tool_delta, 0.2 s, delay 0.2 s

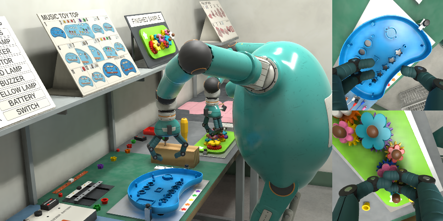R 191 625 1929, 0 100 0, 62 1 -79, 0, tips 0 -2 125, 12 1 127, -12 1 128. L -10 554 1456, 0 100 0, 98 0 22, 44, tips 0 31 129, 12 -30 130, -12 -30 131. Base. Camera 677, -1 25 97, 100 3 0

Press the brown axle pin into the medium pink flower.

R494502478499500486500t500505498i500494498m500494497 L501500500500500500499t500499500i500501500m500501500 B500500500
